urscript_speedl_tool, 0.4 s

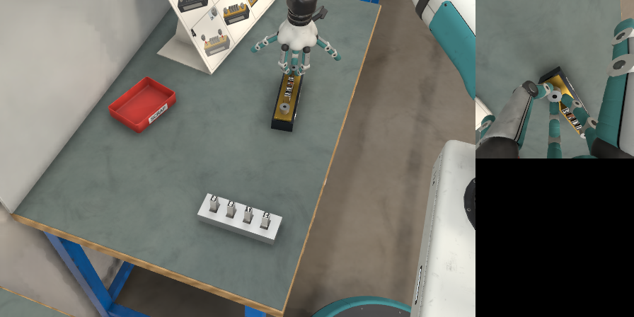R 148 858 965, 0 100 -1, -15 0 -99, 22, tips 0 -18 148, 113 -36 129, 11 16 148, -12 15 148, -113 -37 129. Base. Camera 1783, 0 80 61, 100 0 0

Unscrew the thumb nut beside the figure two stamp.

speedl(in_tool([-0.002, 0.000, 0.000, 0.00, -0.01, 0.02]), a=5)
rq_move(223)
set_thumb([0.000, -0.010, 0.004])
set_index([0.000, 0.000, 0.000])
set_middle([0.000, 0.001, 0.002])
set_ring([-0.002, 0.000, 0.004])
set_little([0.000, 0.000, 0.000])
set_base([0.000, 0.000, 0.000])
